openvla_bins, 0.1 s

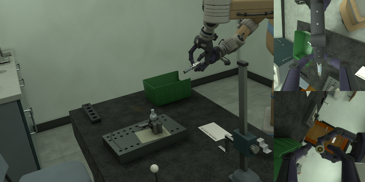R 282 -123 1525, -75 43 -51, 8 -70 -71, 44, tips 0 -30 147, 0 30 147. L 270 -121 1511, -16 74 65, 67 57 -48, 18, tips 0 17 145, 0 -18 146. Camera 698, -13 -91 -39

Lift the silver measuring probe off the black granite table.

128 128 128 128 128 128 68 128 130 128 128 126 128 128 128 128 128 128 128 7 128 128 128 128 128 128
